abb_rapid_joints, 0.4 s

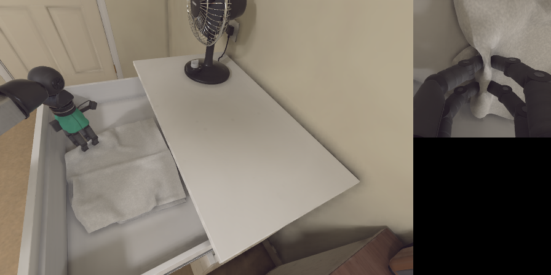R joints 41 100 100 -3 -91 107, 548 -458 44, -5 -3 -100, -85 -53 6, 4, tips 19 -4 148, 18 16 148, -18 12 148, -18 -10 148. Torso joints 650. Camera 13 -608 602, 55 -37 -75, -43 -89 12
MoveAbsJ [41.4,100.1,100.4,-3.3,-91.0,106.5], vmax, fine, tool0;
g_MoveTo 4.3;
Set_thumb [18.7,-4.3,147.6];
Set_index [18.4,16.0,147.7];
Set_middle [-18.4,11.6,148.3];
Set_ring [-18.4,-9.8,147.7];
Set_torso [650.5];

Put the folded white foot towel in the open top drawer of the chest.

g_MoveTo 0.0;
Set_thumb [18.7,7.9,141.7];
Set_index [18.4,-1.8,140.4];
Set_middle [-18.4,-7.0,140.2];
Set_ring [-18.4,6.9,140.2];
Set_torso [643.4];
